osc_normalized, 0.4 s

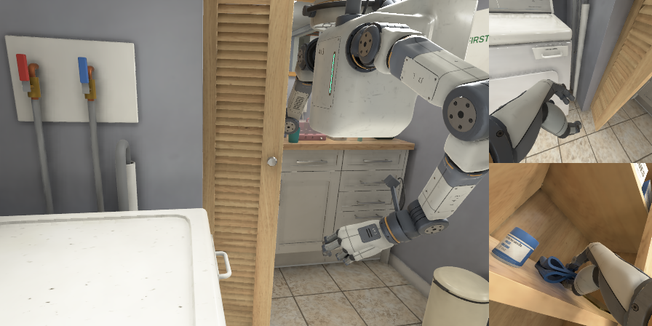R 541 -442 1127, 89 -21 -41, 40 -9 91, 8, tips 13 29 125, 24 51 126, 7 55 128, -10 43 56, -22 42 51. L 96 183 862, -1 -61 -79, -100 0 1, 45, tips 15 -17 124, 24 -77 125, 6 -77 125, -10 -40 66, -21 -39 60. Camera 471 789 1256, -19 -95 -26, -98 19 4

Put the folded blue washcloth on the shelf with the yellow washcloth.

[-0.061, 0.017, -0.024, 0.000, 0.000, 0.000, 1.00, 0.000, 0.000, 0.000, 0.000, 0.000, 0.000, 0.000, 0.000, 0.000, 0.000, 0.000, 0.000, 0.000, 0.000, 0.000, 0.000, 0.000, 0.000, 0.000, 0.000, 0.000, 0.06, 0.000, 0.000, 0.000, 0.000, 0.000, 0.000, 0.000, 0.000, 0.000, 0.000, 0.000, 0.000, 0.000, 0.000, 0.000]
